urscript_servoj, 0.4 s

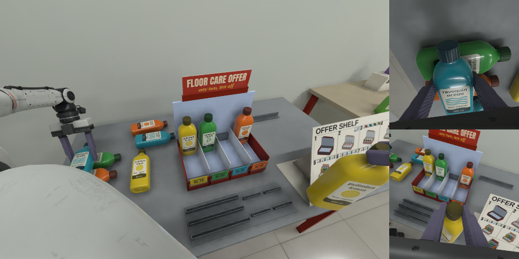R joints 119 64 -101 116 120 -51 -16, 468 -117 385, 32 67 -67, 90 -44 -1, 32. L joints 80 91 -112 55 115 -89 10, 183 654 72, -27 -34 -90, 78 -62 0, 70. Torso joints 397. Base. Head 36 42. Camera 138 49 593, 60 44 -67, 59 -81 0
servoj([2.0713, 1.1148, -1.7638, 2.0186, 2.0893, -0.8969, -0.2748]) # right
rq_move(190) # right
servoj([1.3894, 1.5934, -1.9626, 0.9686, 2.0063, -1.5575, 0.1732]) # left
rq_move(115) # left
set_torso([0.397])
set_base([0.000, 0.000, 0.0000])
set_head([0.6285, 0.7331])

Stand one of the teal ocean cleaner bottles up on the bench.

servoj([2.0724, 1.1194, -1.7618, 2.0206, 2.0918, -0.8971, -0.2768]) # right
rq_move(254) # right
servoj([1.4495, 1.6781, -1.8499, 1.0671, 1.8802, -1.6499, 0.2205]) # left
rq_move(135) # left
set_base([0.000, 0.000, 0.0003])
set_head([0.6275, 0.7330])
